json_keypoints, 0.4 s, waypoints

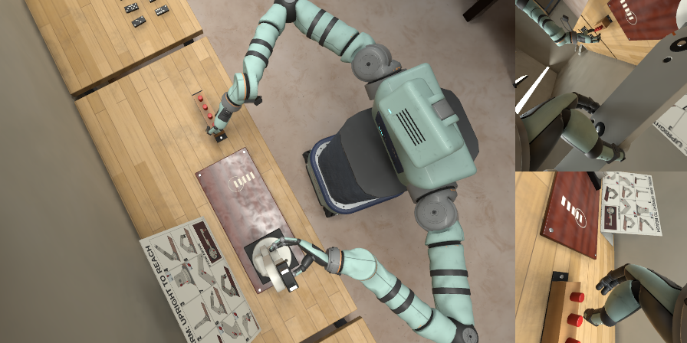R 610 -268 895, 37 -33 -87, 66 75 0, 36, tips 13 15 104, 18 63 105, 4 64 105. L 566 205 1113, 99 14 0, -14 99 0, 66, tips 13 0 105, 18 -79 106, 4 -79 106. Base. Camera 591 94 2055, -5 -14 -99, -94 34 0
{"right": {"points": [564.8, -227.8, 999.3, 591.1, -288.6, 895.4, 628.0, -246.8, 895.2], "thumb": [12.9, 15.3, 104.4], "index": [17.6, 63.3, 105.4], "middle": [3.5, 64.0, 105.1]}, "left": {"points": [446.9, 187.9, 1112.7, 559.5, 247.5, 1113.1, 571.7, 162.2, 1113.2], "thumb": [13.2, -0.3, 104.6], "index": [18.0, -78.9, 105.6], "middle": [4.4, -79.1, 105.5]}, "base": [0.0, 0.0, 0.000]}

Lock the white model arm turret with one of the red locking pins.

{"right": {"points": [564.8, -227.9, 974.6, 591.1, -288.7, 870.7, 627.9, -247.1, 870.6], "thumb": [12.2, 14.9, 104.3], "index": [17.6, 63.1, 105.4], "middle": [3.5, 62.7, 104.3]}, "left": {"points": [446.4, 187.3, 1113.4, 559.9, 239.9, 1114.0, 570.3, 169.6, 1114.0], "thumb": [12.2, -37.3, 99.6], "index": [16.8, -56.0, 104.6], "middle": [4.5, -67.0, 105.1]}, "base": [0.1, 0.6, 0.000]}
